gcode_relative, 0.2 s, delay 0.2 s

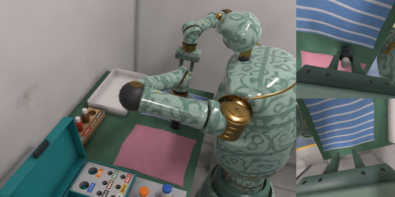R 389 -207 126, -1 7 -100, 100 7 -1, 38. L 337 55 52, 0 0 -100, -100 -9 0, 32. Base. Camera 93 1004 869, 30 -75 -60, -91 -40 5

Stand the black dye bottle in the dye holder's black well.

T2 G91 G1 X12.1 Y3.3 Z33.0 A0.0 B0.0 C0.0 S22.2
